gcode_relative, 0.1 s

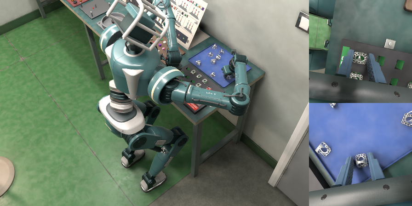R 488 -207 23, 16 37 -91, 92 -39 0, 30. L 214 -15 37, 1 27 -96, 100 0 1, 29. Base. Camera -522 -972 1343, 34 52 -78, 79 -61 -7

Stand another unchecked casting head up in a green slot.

T1 G91 G1 X-0.1 Y0.0 Z-0.5 A0.0 B0.0 C0.0 S17.9
T2 G91 G1 X0.0 Y-0.1 Z0.3 A0.1 B0.1 C0.0 S43.4
